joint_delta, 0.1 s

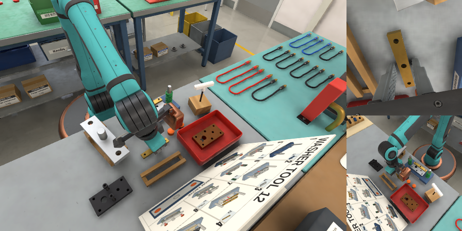R joints -3 -2 113 14 71 -100, 608 77 17, -3 22 -97, -99 -14 0, 27. Camera 892 -63 575, -51 37 -77, 52 85 6

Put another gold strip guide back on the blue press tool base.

R500501503500496499500
